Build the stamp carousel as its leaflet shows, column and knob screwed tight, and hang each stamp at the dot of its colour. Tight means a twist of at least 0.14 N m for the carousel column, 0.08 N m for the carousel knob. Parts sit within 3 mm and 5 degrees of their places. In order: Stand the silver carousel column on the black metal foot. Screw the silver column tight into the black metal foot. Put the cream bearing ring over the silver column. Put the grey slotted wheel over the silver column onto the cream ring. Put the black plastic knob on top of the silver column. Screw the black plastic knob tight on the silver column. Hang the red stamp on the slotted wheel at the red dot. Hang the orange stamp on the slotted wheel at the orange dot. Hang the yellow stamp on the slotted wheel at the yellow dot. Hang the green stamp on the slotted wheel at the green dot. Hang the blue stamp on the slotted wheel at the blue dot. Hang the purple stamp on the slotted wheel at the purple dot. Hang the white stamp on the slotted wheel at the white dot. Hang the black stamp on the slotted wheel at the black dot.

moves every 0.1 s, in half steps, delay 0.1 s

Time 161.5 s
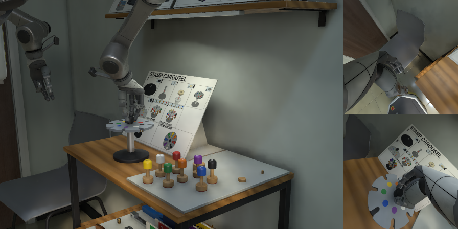C513 R463572570499600501552500585022t515530634i526568635m507568635r489543569e491459501 L382560612537586463537451421049t513482634i526416636m507416636r489457572e302457623

R498498500500606498500t501516496m500494498r500500497e461544555
R498498500500606498500t501516496r500500497
R498498500500606498500t501516496r500500497
R498498500500604500500t501516495r500501497
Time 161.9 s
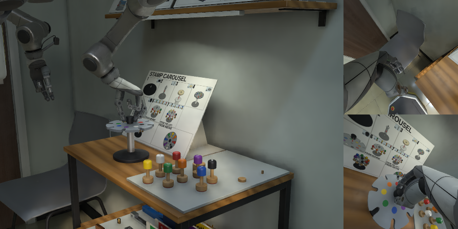C513 R463572569500600502597499523021t515530634i526567635m506567635r489544565e485469511 L382560612537586464537451421049t513482634i526416636m507416636r489457572e302457623

R498498500498604500500t501516496r500501497
R498500500498606500500t501515496r500501497
R500500500500606498500t501515496r500501498
R500498500500606498500t500515496
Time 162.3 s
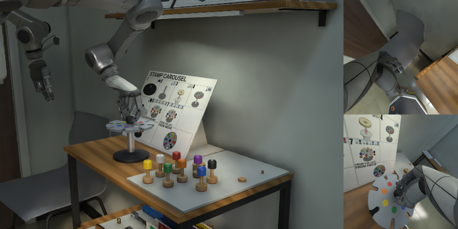C513 R463572568501600500586499448021t515531634i526568635m506568635r489545562e478480517 L382560612537586464537451421049t513482634i526416636m507416636r489457572e302457623

R500500500500606500500t500515496r500502499e475544514
R502500500500606500500t500514496
R502500500502604500500t500514496
R502500498502606500500t500513496m500493497
